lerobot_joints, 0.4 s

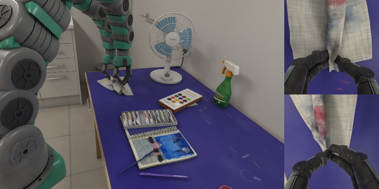R joints -14 15 -4 20 6 18 46, 643 -26 65, 0 0 -100, 87 -50 0, 0, tips 0 -7 146, 12 4 147, -12 4 146. L joints -13 19 5 17 -6 19 -24, 717 131 17, 1 -1 -100, -85 53 -1, 5, tips 0 12 145, 12 -10 147, -12 -10 146. Camera -11 -615 498, 71 50 -50, 60 -80 7
{"right_j1.pos": -14.0, "right_j2.pos": 15.2, "right_j3.pos": -3.5, "right_j4.pos": 19.8, "right_j5.pos": 5.8, "right_j6.pos": 18.4, "right_j7.pos": 45.6, "right_grip.pos": 0, "right_thumb_x.pos": 0.0, "right_thumb_y.pos": -7.3, "right_thumb_z.pos": 145.8, "right_index_x.pos": 11.5, "right_index_y.pos": 4.1, "right_index_z.pos": 146.7, "right_middle_x.pos": -11.5, "right_middle_y.pos": 3.9, "right_middle_z.pos": 146.2, "left_j1.pos": -12.9, "left_j2.pos": 18.7, "left_j3.pos": 5.2, "left_j4.pos": 16.6, "left_j5.pos": -6.5, "left_j6.pos": 19.0, "left_j7.pos": -24.2, "left_grip.pos": 4, "left_thumb_x.pos": 0.0, "left_thumb_y.pos": 12.1, "left_thumb_z.pos": 145.2, "left_index_x.pos": 11.5, "left_index_y.pos": -10.0, "left_index_z.pos": 146.5, "left_middle_x.pos": -11.5, "left_middle_y.pos": -10.1, "left_middle_z.pos": 146.4}

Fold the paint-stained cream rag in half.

{"right_j1.pos": -14.0, "right_j2.pos": 15.2, "right_j3.pos": -3.5, "right_j4.pos": 19.8, "right_j5.pos": 5.8, "right_j6.pos": 18.4, "right_j7.pos": 45.6, "right_grip.pos": 0, "right_thumb_x.pos": 0.0, "right_thumb_y.pos": 5.9, "right_thumb_z.pos": 139.3, "right_index_x.pos": 11.5, "right_index_y.pos": -5.7, "right_index_z.pos": 141.9, "right_middle_x.pos": -11.5, "right_middle_y.pos": -4.9, "right_middle_z.pos": 142.1, "left_j1.pos": -12.9, "left_j2.pos": 18.8, "left_j3.pos": 5.2, "left_j4.pos": 16.7, "left_j5.pos": -6.5, "left_j6.pos": 18.8, "left_j7.pos": -24.2, "left_grip.pos": 0, "left_thumb_x.pos": 0.0, "left_thumb_y.pos": 6.0, "left_thumb_z.pos": 145.2, "left_index_x.pos": 11.5, "left_index_y.pos": -2.7, "left_index_z.pos": 146.6, "left_middle_x.pos": -11.5, "left_middle_y.pos": -2.3, "left_middle_z.pos": 146.4}
